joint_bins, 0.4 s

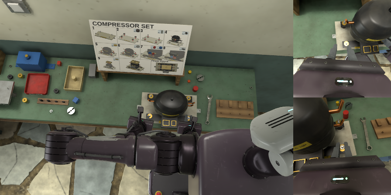R joints 23 -3 -118 68 81 -72 -136, 321 76 55, 74 -7 -67, -9 -100 1, 13. L joints 21 89 -98 127 24 -29 -113, 292 306 129, 56 -10 -82, -17 -98 0, 32. Torso joints 940. Base. Camera -15 275 1339, 32 2 -95, 5 -100 0

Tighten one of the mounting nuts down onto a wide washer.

126 123 127 120 134 124 127 23 128 128 128 128 128 128 128 75 128 128 128 128
